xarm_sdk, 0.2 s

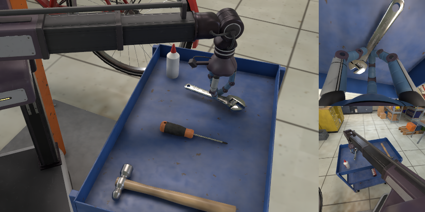R 252 769 842, 0 0 -100, -66 75 0, 6, tips 0 -21 145, 5 3 145, -5 3 145. Camera 1003 282 1591, -68 26 -68, 35 94 1
arm.set_servo_cartesian([252.2, 768.6, 842.2, -179.9, -0.2, -138.9])
arm.set_gripper_position(35)
arm.move_thumb(0.0, -20.9, 145.3)
arm.move_index(5.2, 2.9, 145.4)
arm.move_middle(-4.8, 3.1, 145.2)

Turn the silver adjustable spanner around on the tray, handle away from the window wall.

arm.set_servo_cartesian([251.7, 768.9, 850.9, -179.8, -0.2, -138.9])
arm.set_gripper_position(71)
arm.move_thumb(0.0, -3.9, 137.3)
arm.move_index(-16.8, -10.1, 127.5)
arm.move_middle(16.1, -9.9, 128.2)
